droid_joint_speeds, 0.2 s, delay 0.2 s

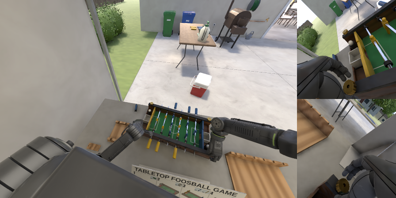R joints 80 36 -126 81 111 -79 -153, 398 -260 102, -1 1 -100, -99 -17 0, 38, tips 13 14 104, 20 65 106, 6 65 105, -8 34 55, -18 33 49. L joints -12 19 -22 122 -16 -78 51, 387 188 103, 0 0 -100, -93 -37 0, 38, tips 12 -14 105, 20 -64 106, 6 -65 105, -8 -34 55, -18 -32 49. Torso joints 858. Base. Camera 127 29 746, 62 24 -75, 36 -93 0

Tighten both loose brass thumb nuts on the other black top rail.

[-0.02, 0.02, 0.03, -0.02, 0.04, 0.01, 0.03, 0.67, 0.000, 0.000, 0.000, 0.000, -0.011, 0.000, 0.000, -0.007, 0.000, 0.000, 0.000, 0.000, 0.000, 0.000, 0.000, 0.00, 0.03, -0.01, 0.01, 0.05, 0.03, -0.06, 0.69, 0.000, 0.000, 0.000, 0.000, 0.000, 0.000, 0.000, 0.007, 0.000, 0.000, 0.000, 0.000, 0.000, 0.000, 0.000, 0.000, 0.000, 0.000, 0.00]
